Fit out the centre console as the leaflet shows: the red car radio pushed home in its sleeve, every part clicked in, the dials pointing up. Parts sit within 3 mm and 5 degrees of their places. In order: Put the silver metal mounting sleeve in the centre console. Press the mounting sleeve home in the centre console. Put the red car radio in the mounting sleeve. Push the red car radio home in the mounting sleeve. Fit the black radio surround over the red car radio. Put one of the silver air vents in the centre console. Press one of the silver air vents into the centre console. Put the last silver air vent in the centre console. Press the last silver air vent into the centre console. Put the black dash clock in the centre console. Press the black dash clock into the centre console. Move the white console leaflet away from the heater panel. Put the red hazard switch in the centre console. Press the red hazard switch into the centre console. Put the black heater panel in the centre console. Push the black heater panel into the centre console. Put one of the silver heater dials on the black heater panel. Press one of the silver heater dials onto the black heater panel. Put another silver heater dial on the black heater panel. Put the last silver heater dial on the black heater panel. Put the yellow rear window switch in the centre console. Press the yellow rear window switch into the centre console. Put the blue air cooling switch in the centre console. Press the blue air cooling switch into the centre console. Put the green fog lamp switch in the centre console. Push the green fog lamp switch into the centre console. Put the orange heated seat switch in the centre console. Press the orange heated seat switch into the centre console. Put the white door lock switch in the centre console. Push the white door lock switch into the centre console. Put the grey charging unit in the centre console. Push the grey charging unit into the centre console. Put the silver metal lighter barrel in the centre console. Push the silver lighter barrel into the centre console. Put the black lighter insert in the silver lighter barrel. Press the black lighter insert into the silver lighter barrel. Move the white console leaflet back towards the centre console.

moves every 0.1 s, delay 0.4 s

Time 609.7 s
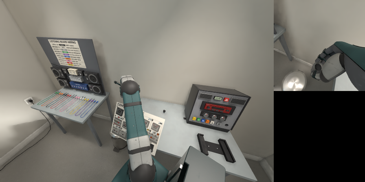C535 R456652445461591489536526590025t515527624i521566625m504569625e487565342 E450536

R500500500 B500500512
R501500501 B497500500
B490500487
B479501472
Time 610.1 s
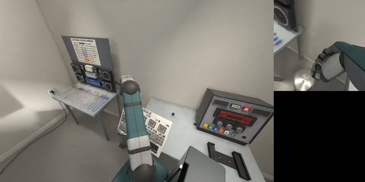C535 R456652445461591489536526590025t515527624i521566625m504569625e487565342 E450536

R502498499 B469501459
R503498499 B459502448
B452503438
B446503430
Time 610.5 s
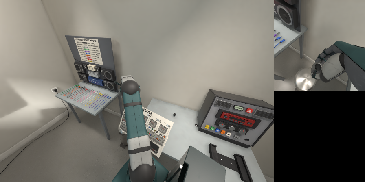C535 R457652445461592489536526590025t515527624i521566625m504569625e488565342 E450536

R501500500m501491496 B442504427
B440504424
B442504426
B445504430
